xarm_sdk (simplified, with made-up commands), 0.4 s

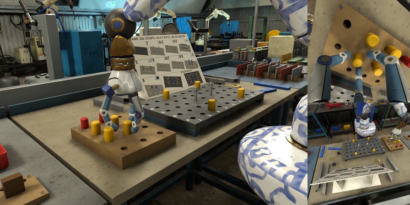R 446 275 56, -1 0 -100, 100 0 -1, 45, tips 0 -30 146, 26 15 146, -26 15 146. Base. Camera -33 635 298, 69 -66 -29, -70 -72 -2
arm.set_servo_cartesian([445.9, 275.1, 55.7, -179.7, 0.2, 89.8])
arm.set_gripper_position(267)
arm.move_thumb(0.0, -30.4, 146.1)
arm.move_index(26.3, 15.5, 146.2)
arm.move_middle(-25.9, 15.3, 146.3)
base.move(0.0, 0.0, 0.0)

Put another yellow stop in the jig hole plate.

arm.set_servo_cartesian([446.0, 275.2, 51.4, -179.8, 0.1, 89.9])
arm.set_gripper_position(270)
arm.move_thumb(0.0, -30.7, 146.1)
arm.move_index(27.1, 15.8, 146.0)
arm.move_middle(-25.5, 14.7, 146.0)
